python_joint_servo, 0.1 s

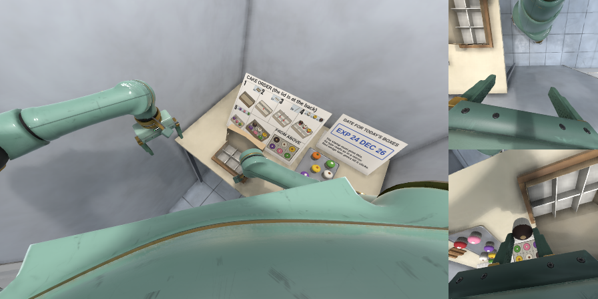R joints 5 27 -49 115 43 -131 152, 299 -213 111, 24 -36 -90, 82 57 -1, 39. L joints 73 35 -89 102 107 -100 123, 412 140 246, -5 -2 -100, -42 91 0, 110. Torso joints 520. Base. Camera 85 -13 720, 47 -10 -87, -20 -98 0
right.servo_j([0.092, 0.471, -0.852, 2.000, 0.748, -2.280, 2.649])
right.gripper.move(0.039)
left.servo_j([1.271, 0.611, -1.558, 1.773, 1.870, -1.753, 2.146])
left.gripper.move(0.110)
torso.move(0.520)
base.move(0.000, 0.000, 0.000)

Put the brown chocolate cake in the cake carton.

right.servo_j([0.220, 0.365, -0.893, 1.851, 0.747, -2.246, 2.585])
right.gripper.move(0.037)
